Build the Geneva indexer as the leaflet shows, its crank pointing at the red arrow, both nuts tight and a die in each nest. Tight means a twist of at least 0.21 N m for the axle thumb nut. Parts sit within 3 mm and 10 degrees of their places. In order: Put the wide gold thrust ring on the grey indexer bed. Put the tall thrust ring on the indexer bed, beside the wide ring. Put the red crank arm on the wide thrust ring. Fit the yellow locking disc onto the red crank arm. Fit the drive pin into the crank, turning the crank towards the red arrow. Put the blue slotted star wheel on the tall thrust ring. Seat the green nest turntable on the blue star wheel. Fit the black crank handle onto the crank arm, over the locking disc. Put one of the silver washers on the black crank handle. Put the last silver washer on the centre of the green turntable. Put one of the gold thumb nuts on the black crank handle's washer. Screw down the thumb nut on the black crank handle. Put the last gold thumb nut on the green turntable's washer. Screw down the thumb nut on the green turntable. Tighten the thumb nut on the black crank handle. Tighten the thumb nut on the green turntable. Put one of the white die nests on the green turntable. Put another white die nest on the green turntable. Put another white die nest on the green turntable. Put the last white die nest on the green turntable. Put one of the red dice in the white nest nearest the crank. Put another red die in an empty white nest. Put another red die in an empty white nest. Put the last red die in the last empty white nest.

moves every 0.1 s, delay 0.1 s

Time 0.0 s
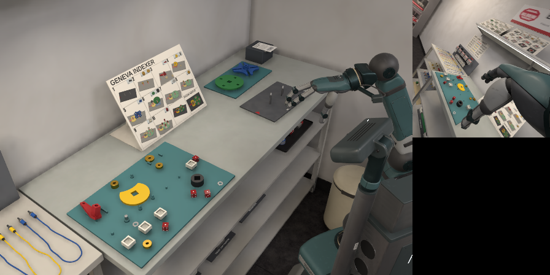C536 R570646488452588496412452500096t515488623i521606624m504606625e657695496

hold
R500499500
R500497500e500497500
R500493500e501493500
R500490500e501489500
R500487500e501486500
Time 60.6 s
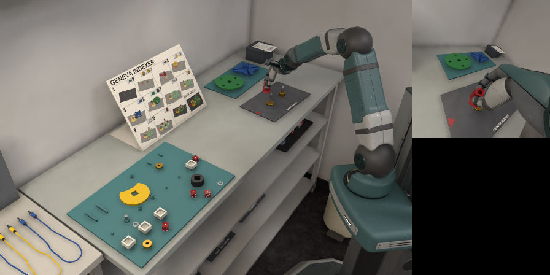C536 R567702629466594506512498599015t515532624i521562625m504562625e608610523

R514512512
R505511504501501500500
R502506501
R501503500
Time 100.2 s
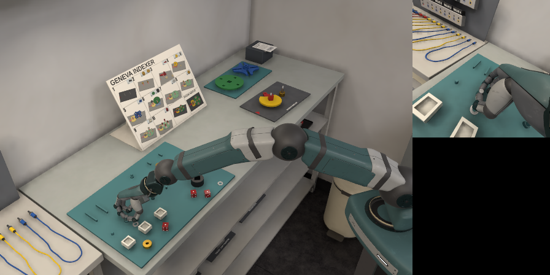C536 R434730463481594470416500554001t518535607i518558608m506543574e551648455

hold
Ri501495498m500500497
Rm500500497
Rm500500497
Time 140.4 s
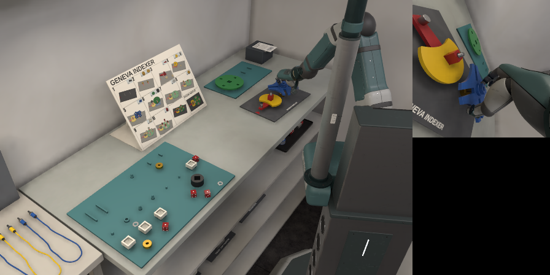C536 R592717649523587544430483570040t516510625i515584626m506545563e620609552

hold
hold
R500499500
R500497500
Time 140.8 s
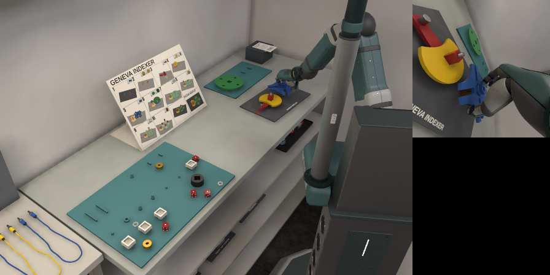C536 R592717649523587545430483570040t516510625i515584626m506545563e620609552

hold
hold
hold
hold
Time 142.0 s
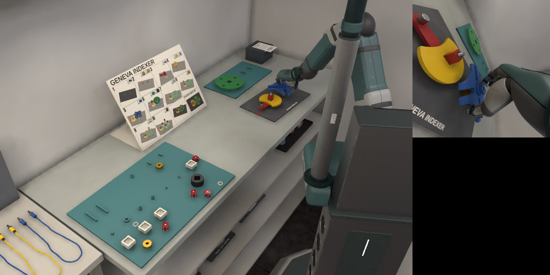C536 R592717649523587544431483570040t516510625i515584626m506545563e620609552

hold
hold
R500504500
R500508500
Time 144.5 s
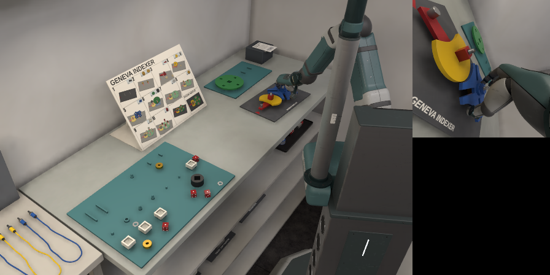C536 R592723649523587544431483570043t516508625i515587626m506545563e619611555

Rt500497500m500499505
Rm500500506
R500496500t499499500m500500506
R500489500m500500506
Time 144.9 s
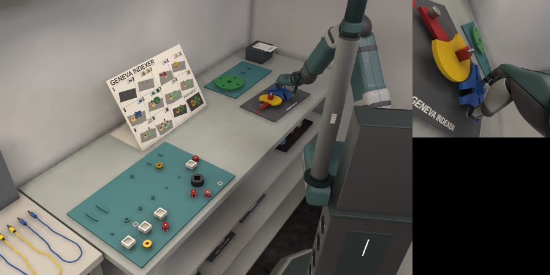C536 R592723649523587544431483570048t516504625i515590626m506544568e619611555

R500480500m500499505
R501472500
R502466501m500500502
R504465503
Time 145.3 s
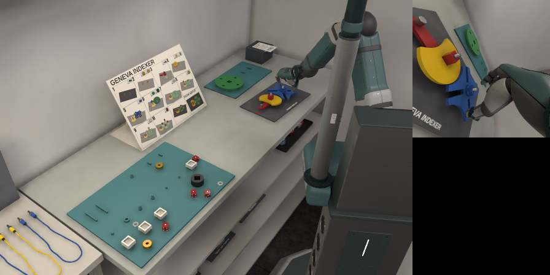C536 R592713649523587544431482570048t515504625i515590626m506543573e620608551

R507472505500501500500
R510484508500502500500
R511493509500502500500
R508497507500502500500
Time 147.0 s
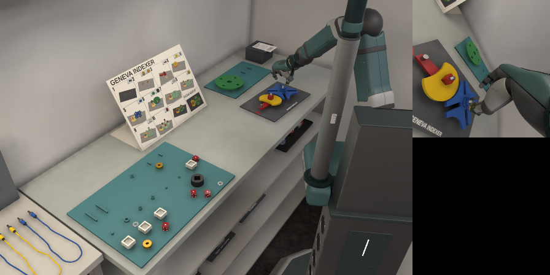C536 R582705641520592532429491570029t515516625i515576626m506544574e620603542

R467507474491496500500t500505499i500494499m500500499
R475515481493497500500t500503500i500500499m500500501
R485522489t500502500i500501500m500500501
R492527495m500500501
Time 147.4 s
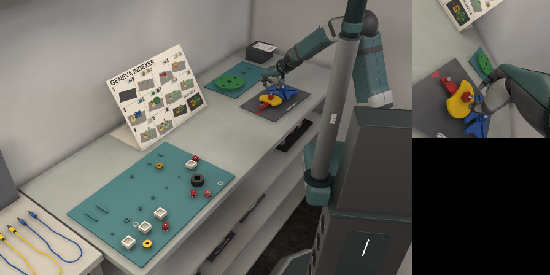C536 R571710631519595523426498567025t515519625i515573625m506544574e616604541

R497526497499500500500
R499521499
R499515500
R500510500
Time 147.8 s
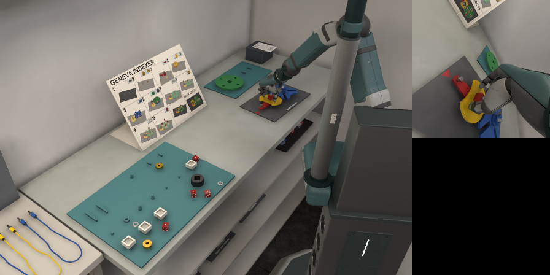C536 R570720631519596522426499567026t515518625i515575625m506544575e613607546

R500508499
hold
hold
Rt502500500
hold
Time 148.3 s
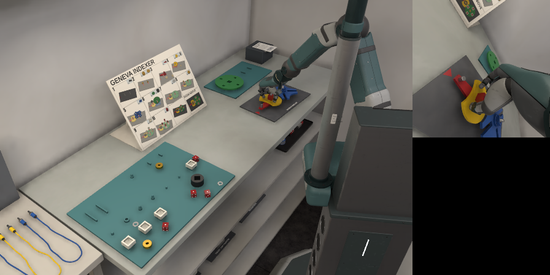C536 R570721630519596522426499567026t514518624i515575625m506544575e612608547

hold
R499497500t503500500
R500486500t503493500i500507500
R501472502t502489500i500510500
R503462503501501500500t499492500i500508500
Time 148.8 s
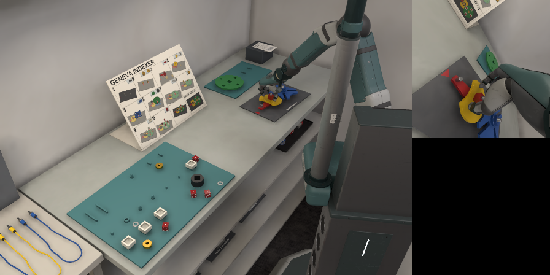C536 R570717631519596522426499567031t517515624i515579626m506544575e613607545

R506467506500502500500
R508476509500502500500
R506486508500502500500
R504492505
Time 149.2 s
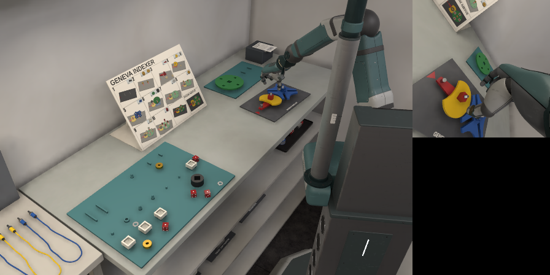C536 R572704634519596522427499569040t515509624i515584625m506544575e617603540

hold
hold
R501500500
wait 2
R496507495t500504500i500496500
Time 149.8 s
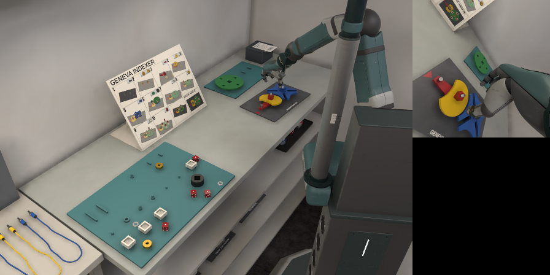C536 R573703634519596522428499569040t515509624i515584625m506544575e618603540

R491516490500498501500t500506500m500500499
R488524487499498501500t500503500
R488529487499498501500t500505500i500496500
R492530491t500499500i500499500
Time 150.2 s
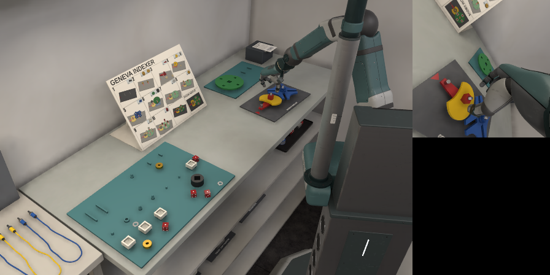C536 R570709631518596522427499568034t515513624i515581626m506544574e616604541

R496526495500499500500t500499500
R499517498i500501500
R500510499i500501500
R500506500
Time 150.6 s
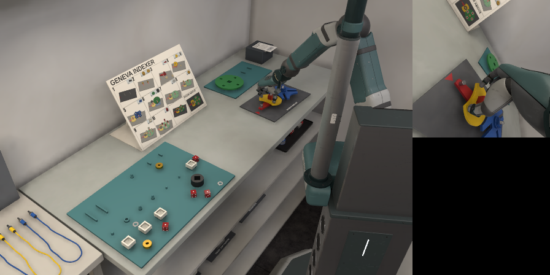C536 R568720629517596521426499567034t515513624i515579626m506544574e612607545

R500505500
R500505500
R500506500
R500506500t500501500
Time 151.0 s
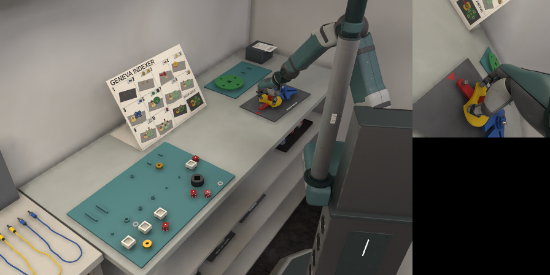C536 R568721629517596522426498567034t515513624i515580625m506544574e612607546

hold
hold
Rt501501501
hold
Ri501501500
Rt502502500
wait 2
R500502500i500501500
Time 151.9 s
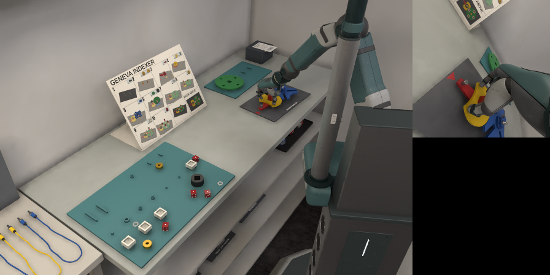C536 R568721629517596522426498567034t515513624i515580625m506544574e612608546

R500497499
R500485500
R500473500t501494500i500506500
R503467503500501500500t500491500i500508500
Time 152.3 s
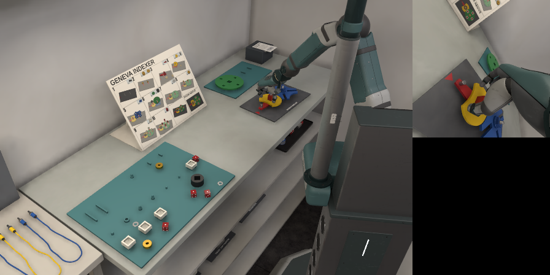C536 R568719629518596521426499567033t516514625i515581625m506544574e613607545

R506468507500502500500t499492500i500506500
R508474510500502500500
R509482510500502500500
R507489508500502500500
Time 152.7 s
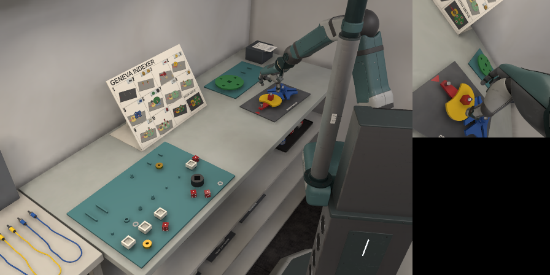C536 R570705631518596521427499568045t515506625i515588625m506544574e616603539

R505495505
hold
hold
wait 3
R494502506499503503500
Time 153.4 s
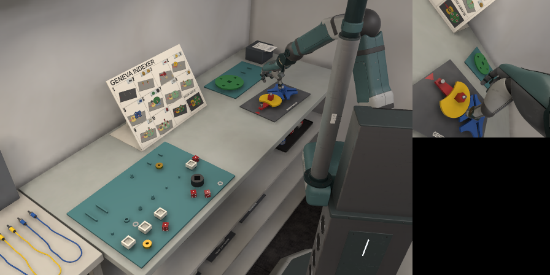C536 R572703633518596521428499570046t515505625i515588625m506544574e617603539

R487504513497506505500
R480507520496509508500
R475509524495511510500
R473510526495512511500
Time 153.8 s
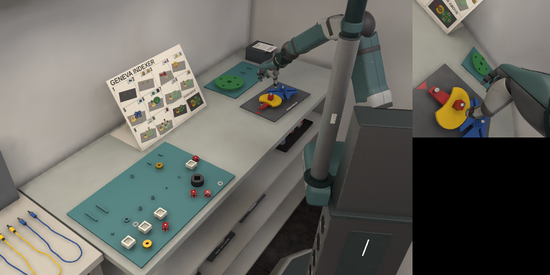C536 R567705638513598516434497575046t515505625i515588625m506544574e615606544

R473511527495513511500
R473511527495513511500
R473510526495512511500
R473510525495512511500
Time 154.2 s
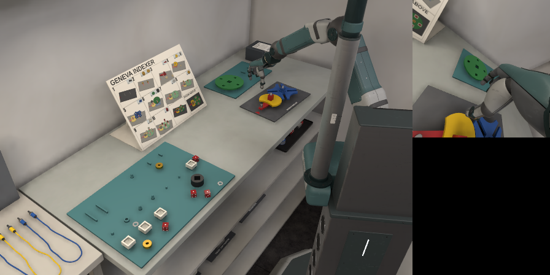C536 R555710649500600506450495586046t515505625i515588625m506544574e608614555

R473510525495512511500
R473510526495512511500
R473511526495513511500
R473511526495513511500
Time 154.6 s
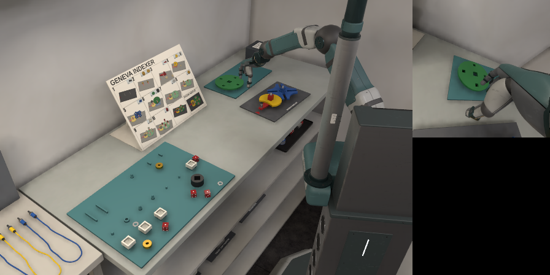C536 R543714660486599500467496594046t515505625i515588625m506544574e602626564

R475511525495512510500
R481511519497509508500
R488512512498506505500
R494509506499503503500
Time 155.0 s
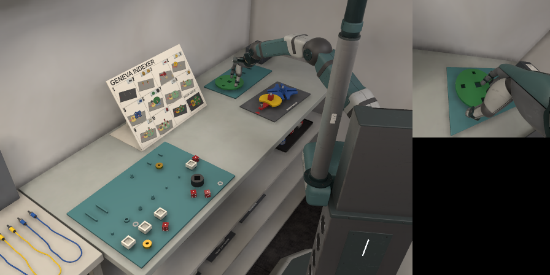C536 R532719669472596496484500599046t515505625i515588625m506544574e596639571

R498506502
hold
R500501500
hold
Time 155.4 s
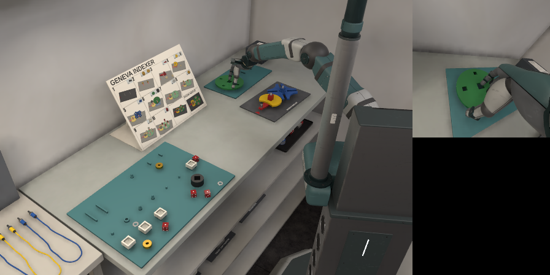C536 R530721671470595495487501599046t515505625i515588625m506544574e595643573

hold
hold
R500507500
R499514500
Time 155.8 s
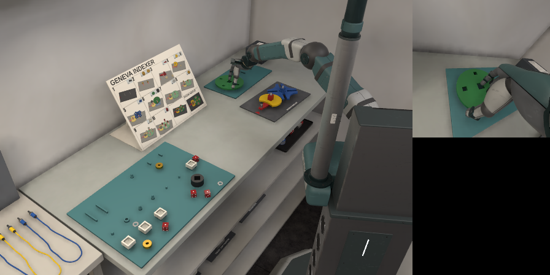C536 R530722671470595496487500599046t515505625i515588625m506544574e595643573

R499513500
R500507500
hold
hold
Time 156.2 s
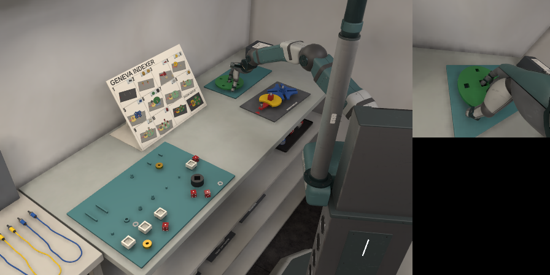C536 R530726671470595495486500599046t515505625i515588625m506544574e595645574

Rt500505500i500493500
Rt500511500i500487500
Rt500511500
Rt500499500i500499500
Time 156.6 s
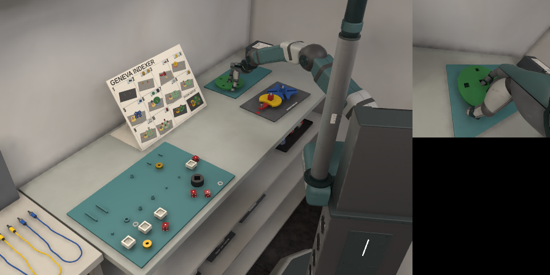C536 R530726671470595496487500599038t515510625i515582625m506544574e595645574

Rt500504500i501495500m500500499
Rt500510499i501489499m500500497
Rt501514498i502485498
Ri501486498m500500497
Rt501517498i501483498m500500497
Rm500500497
Rm500500497
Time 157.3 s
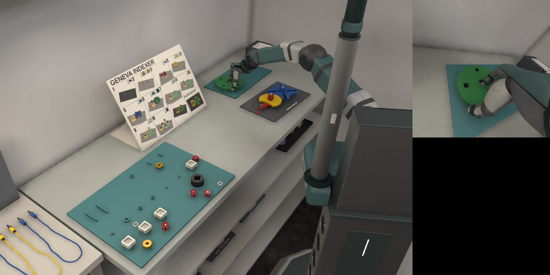C536 R530726671470595496487500599035t515511624i515580625m506544569e595645574

R500499499
R500494499m500500497
R500489494
R499487476500498500500m500500497
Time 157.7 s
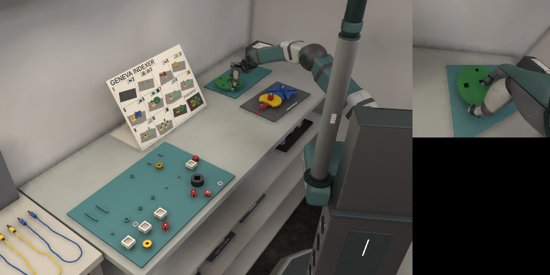C536 R530725671470595495486501599035t515512624i514580626m506544566e595645574

R497488457501496500500
R497488446501495500500
R497490445500495500500m500501499
R497491445499495500500
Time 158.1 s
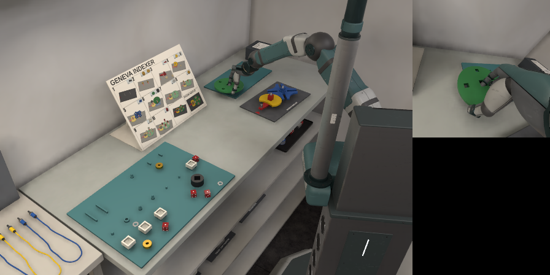C536 R529721653470595494481500598035t515512624i514580626m507544564e596631565

R495491445499494500500
R493490445500493500500
R491490445500492500500
R488491445500492499500
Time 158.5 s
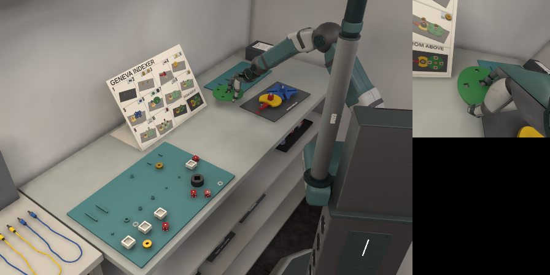C536 R527718630470595492472500596036t515512624i514580626m506545563e598618553

R486491446499491499500
R484490446499491500500
R482490446500491500500
R480490447500490500500
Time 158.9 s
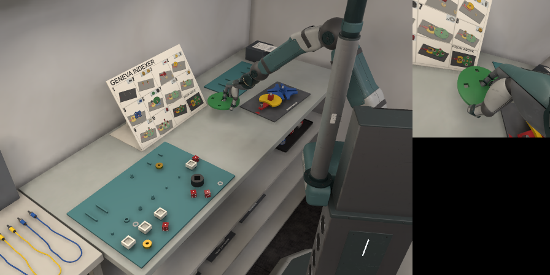C536 R521714607472595488461500592036t515512624i514580626m506545563e599610542

R478489448500490500500
R475489449500489500500
R473489450500489500500
R472490450500489500500
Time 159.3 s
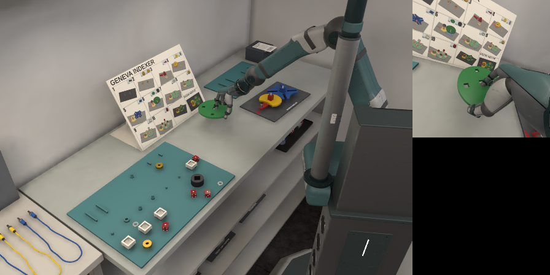C536 R512710586475595484447500585036t515512624i514580626m506545563e600606532

R472490452500489500500
R476491460500491500500
R482493471500494500500
R489495482500496501500
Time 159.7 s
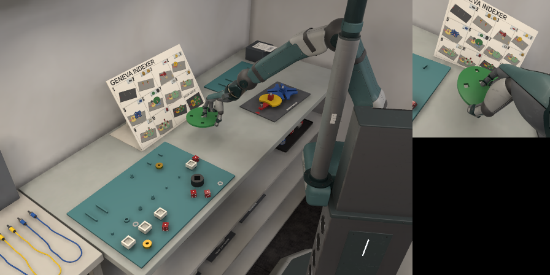C536 R502707568478595480436501577036t515512624i514580626m506545563e598605526

R493496489500498501500
R497498494
hold
hold
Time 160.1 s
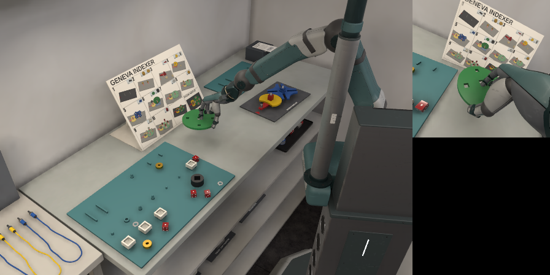C536 R500706564478595479434501575036t515512624i514580626m506545563e597605524

hold
B498500497
B491500489
R500498500 B481500476
R501498500t500516498 B470501463
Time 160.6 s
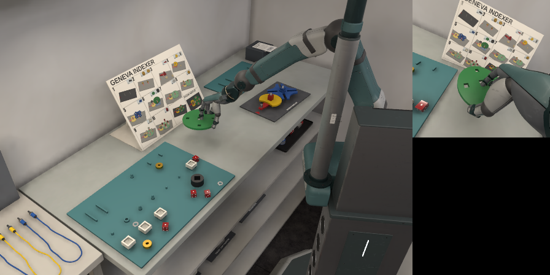C536 R500706565477595479435501576036t515512624i514580626m506545563e597605523

B461502451
B452503441
B446503434
B441504429
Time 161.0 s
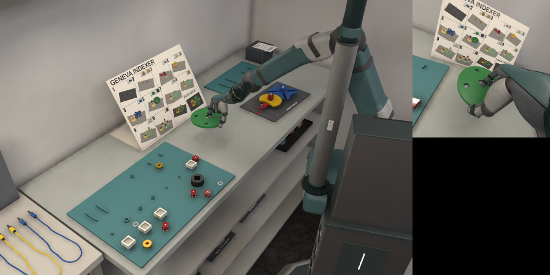C536 R508706567475595483446501584035t515512624i514580626m506545563e599605512

R501499501 B438504424
B436505422
B436505422
B438505425
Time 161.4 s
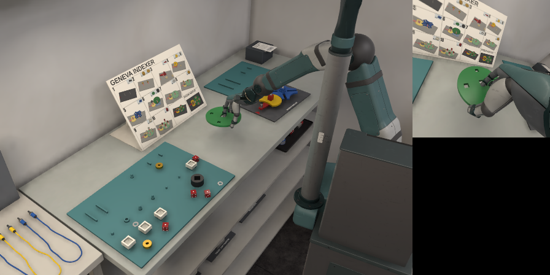C536 R522706567472595489465501594035t515512624i514580626m506545563e598605494

B442504430
B447503437
B454503445
B462502453
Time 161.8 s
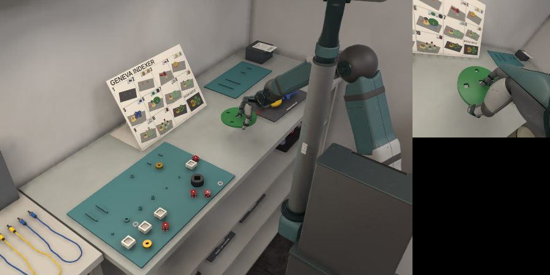C536 R534706564470595495486501599035t515512624i514580626m506545563e593605477

R501499501 B471502465
R500499500 B481501479
R500499500 B492501491
R500499500 B503501499
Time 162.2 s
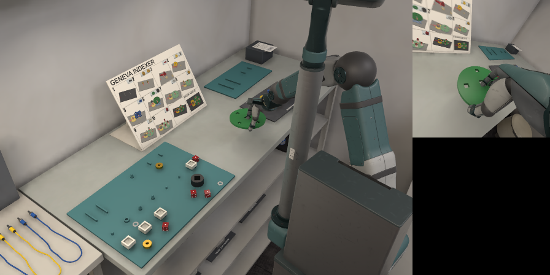C536 R540706561470595498497501600035t515512624i514580626m506545563e589605468

B514501502
B525501503
B534501502
B543500503
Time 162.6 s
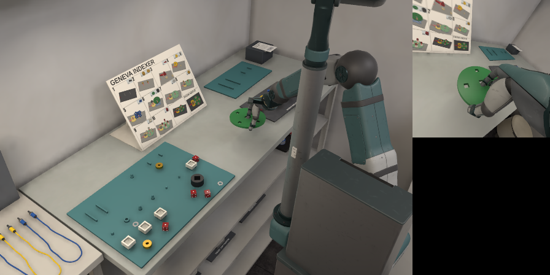C536 R541706564470595498495501600035t515512624i514580626m506545563e592605472

B551500506
B559501510
B563501512
B567501512
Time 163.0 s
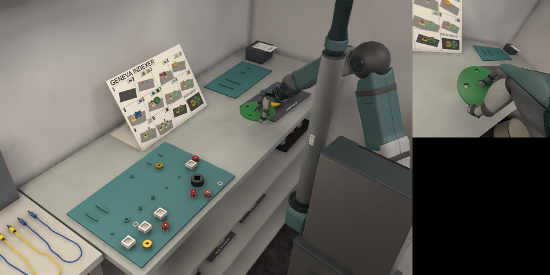C536 R553706577470595497493501600035t515512624i514580626m506545563e606605486

B569501512
B570501513
B569501512
B566500512
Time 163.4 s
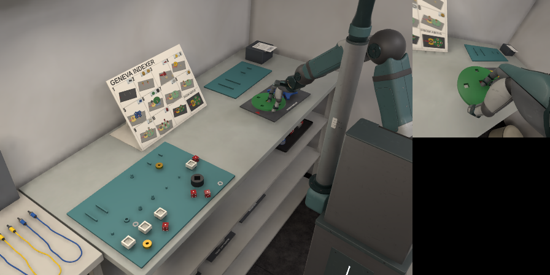C536 R568706595470595496489501599035t515512624i514580626m506545563e624605506

B561500511
B554500512
B547500511
B539500508
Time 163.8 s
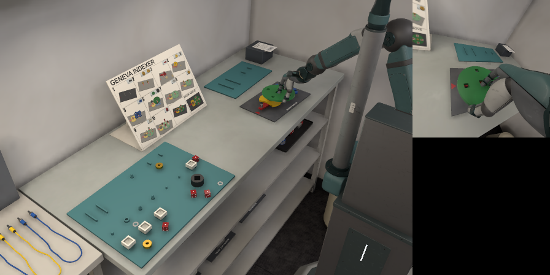C536 R580706612470595495485501599035t515512624i514580626m506545563e640605525

B530500506
Ri503483497 B520500504
B510500503
hold
